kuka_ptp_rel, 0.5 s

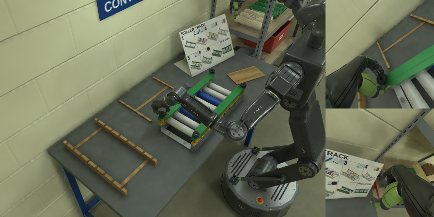R joints 110 42 -90 90 -112 101 -98, 563 -264 353, 0 0 -100, 77 -64 0, 34, tips 15 13 124, 15 81 126, 6 44 74, -10 40 66, -21 39 60. L joints 17 60 4 87 61 -72 -5, 490 521 132, -1 0 -100, -100 0 1, 29, tips 15 -25 125, 24 -70 126, 6 -70 126, -10 -43 56, -22 -42 51. Torso joints 472. Base. Camera -158 1306 1156, 45 -55 -70, -77 -63 0

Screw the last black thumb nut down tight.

R: PTP_REL {A1 -0.03, A2 0.01, A3 -0.01, A4 -0.08, A5 -0.01, A6 -0.06, A7 -0.06}
R: GRIP(34.2)
L: PTP_REL {A1 0.07, A2 0.11, A3 -0.23, A4 0.00, A5 0.06, A6 0.10, A7 0.11}
L: GRIP(65.4)
L: SET_thumb({thumb_x 0.2, thumb_y 16.9, thumb_z 0.1})
L: SET_index({index_x -0.6, index_y -16.4, index_z -0.8})
L: SET_middle({middle_x 0.0, middle_y -16.4, middle_z -0.8})
L: SET_ring({ring_x 0.2, ring_y 2.5, ring_z 8.2})
L: SET_little({little_x 0.5, little_y 2.3, little_z 6.2})
SET_base({forward -0.1, left 0.0, turn_left 0.05})
